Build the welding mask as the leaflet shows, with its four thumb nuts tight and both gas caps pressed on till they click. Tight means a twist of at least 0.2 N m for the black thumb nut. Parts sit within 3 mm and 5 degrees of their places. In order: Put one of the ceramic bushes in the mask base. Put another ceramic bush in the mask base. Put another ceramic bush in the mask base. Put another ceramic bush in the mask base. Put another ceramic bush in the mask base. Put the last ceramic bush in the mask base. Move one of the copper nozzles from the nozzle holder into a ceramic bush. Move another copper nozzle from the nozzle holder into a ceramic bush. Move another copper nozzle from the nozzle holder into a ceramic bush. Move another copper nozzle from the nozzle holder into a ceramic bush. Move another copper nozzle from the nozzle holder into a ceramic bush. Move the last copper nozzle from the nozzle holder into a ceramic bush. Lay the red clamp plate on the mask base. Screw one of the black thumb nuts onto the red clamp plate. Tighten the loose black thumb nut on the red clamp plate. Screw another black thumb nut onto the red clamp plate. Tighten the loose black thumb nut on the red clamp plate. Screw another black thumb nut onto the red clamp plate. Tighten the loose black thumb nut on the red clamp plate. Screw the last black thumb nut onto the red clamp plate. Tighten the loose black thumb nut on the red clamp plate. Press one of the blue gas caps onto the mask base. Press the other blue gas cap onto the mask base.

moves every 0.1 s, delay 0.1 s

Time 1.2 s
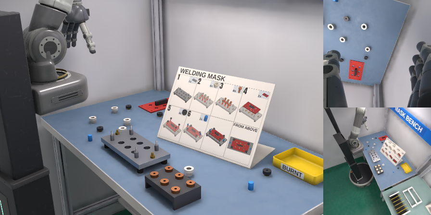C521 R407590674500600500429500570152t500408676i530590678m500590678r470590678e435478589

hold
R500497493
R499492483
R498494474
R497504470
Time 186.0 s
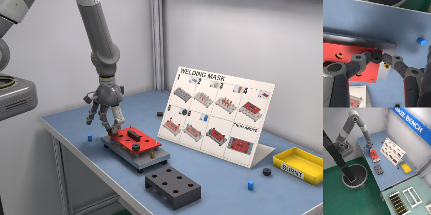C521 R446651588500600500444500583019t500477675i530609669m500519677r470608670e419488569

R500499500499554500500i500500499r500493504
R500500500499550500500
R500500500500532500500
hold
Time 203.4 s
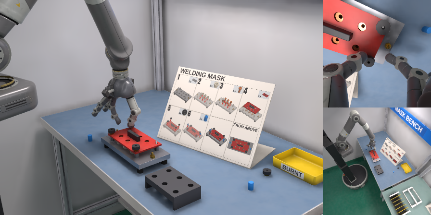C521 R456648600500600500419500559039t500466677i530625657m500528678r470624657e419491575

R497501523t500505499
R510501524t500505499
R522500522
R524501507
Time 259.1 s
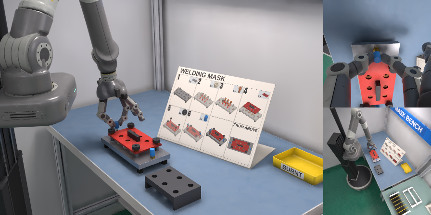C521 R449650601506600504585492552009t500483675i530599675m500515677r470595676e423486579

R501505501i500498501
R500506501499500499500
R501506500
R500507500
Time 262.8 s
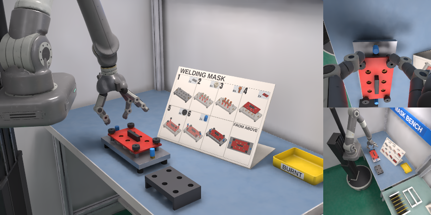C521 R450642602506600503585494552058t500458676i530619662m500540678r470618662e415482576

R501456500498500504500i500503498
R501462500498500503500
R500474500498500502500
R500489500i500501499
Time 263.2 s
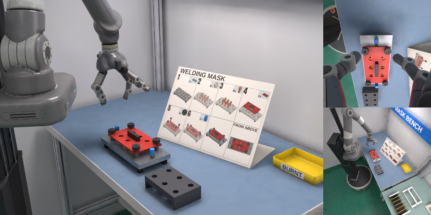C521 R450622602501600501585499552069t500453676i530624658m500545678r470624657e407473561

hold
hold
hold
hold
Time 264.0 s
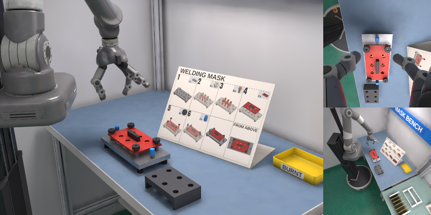C521 R450620602500600500585500552069t500453676i530623659m500545678r470624657e406472559

hold
hold
hold
hold
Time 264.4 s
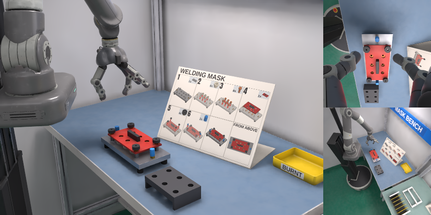C521 R450620602500600500585500552069t500453676i530623659m500545678r470624657e406472559

hold
hold
hold
hold
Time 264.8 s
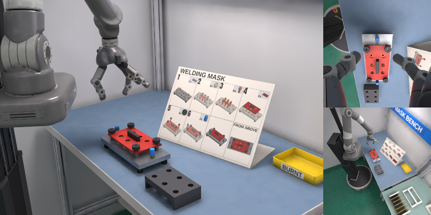C521 R449620602500600500585500552069t500453676i530623659m500545678r470624657e406472559

done
